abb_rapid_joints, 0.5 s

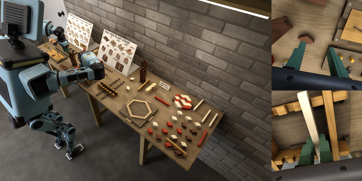R joints 103 30 -100 107 -93 81 -102, 412 -106 48, -10 0 -100, -1 -100 0, 11. L joints 123 49 -113 109 -85 76 57, 463 252 115, 0 0 -100, 0 100 0, 44. Torso joints 468. Base. Camera -152 -1156 1076, 51 44 -74, 65 -76 0
T_ROB_R: MoveAbsJ [103.1,30.5,-99.6,107.5,-92.7,80.9,-102.5], vmax, fine, tool0;
T_ROB_R: g_MoveTo 11.3;
T_ROB_L: MoveAbsJ [122.9,49.2,-113.0,108.7,-84.9,75.6,56.8], vmax, fine, tool0;
T_ROB_L: g_MoveTo 44.2;
Set_torso [468.1];
Set_base [0.0,0.0,0.0];

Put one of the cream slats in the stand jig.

T_ROB_R: MoveAbsJ [101.7,30.5,-100.3,107.1,-94.1,79.9,-102.7], vmax, fine, tool0;
T_ROB_R: g_MoveTo 0.0;
T_ROB_L: MoveAbsJ [122.9,49.1,-113.0,108.7,-84.9,75.6,56.8], vmax, fine, tool0;
Set_base [-0.1,0.0,0.0];
